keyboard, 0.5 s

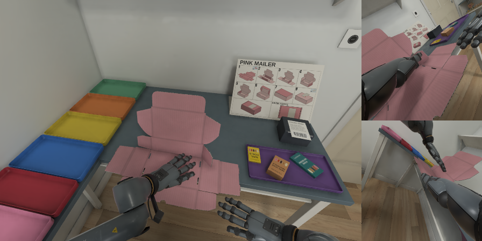R 205 645 182, -24 95 18, -75 -30 58, 29, tips 58 103 74, 33 143 97, 6 153 102, -22 144 97. L -17 590 321, 21 95 23, -61 31 -73, 27, tips 58 -103 74, 33 -140 100, 6 -153 101, -22 -144 97. Base. Head 9 41. Camera 1402, 0 66 75, 100 0 0

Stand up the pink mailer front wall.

R> f29 s11 i2 q3 j2 L> a6 r8 w13 k1 e7 j2
